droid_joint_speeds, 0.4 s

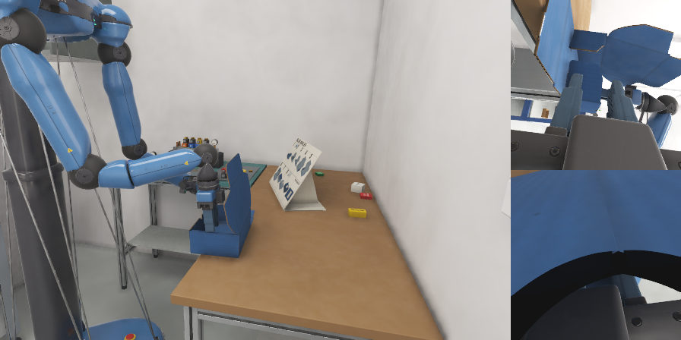R joints -21 13 90 -2 -99 25, 504 -61 90, 8 -1 -100, -7 -100 0, 30. L joints 47 2 57 88 -91 -36, 444 279 60, 71 -70 -2, -4 -8 100, 31. Torso joints 809. Base. Camera 706 -943 507, -8 96 -25, 100 9 3

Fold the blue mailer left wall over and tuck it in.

[0.00, 0.00, 0.00, 0.00, 0.00, 0.00, 0.68, 0.02, -0.02, -0.11, 0.13, 0.08, 0.05, 0.68, 0.000, 0.000, 0.000, 0.000]
